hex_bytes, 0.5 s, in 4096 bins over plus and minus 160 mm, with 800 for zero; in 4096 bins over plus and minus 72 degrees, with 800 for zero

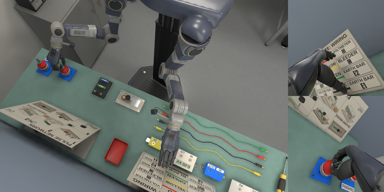R -519 1085 589, -1 100 -2, -48 -2 -88, 16, tips 16 30 124, 24 62 125, 6 62 125, -10 43 56, -22 42 51. L 74 983 70, -13 87 -48, 22 50 84, 96, tips 15 12 123, 21 -106 124, 4 -106 125, -13 -107 122, -28 -104 102. Base. Camera 1181, -2 94 34, 100 2 0

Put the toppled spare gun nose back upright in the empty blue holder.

7FF80183F800800800FCB8058567D07EE7C17E88037C97DC800800800800800800800800800800800800000800800800800800800800800800800800800800800800800800800
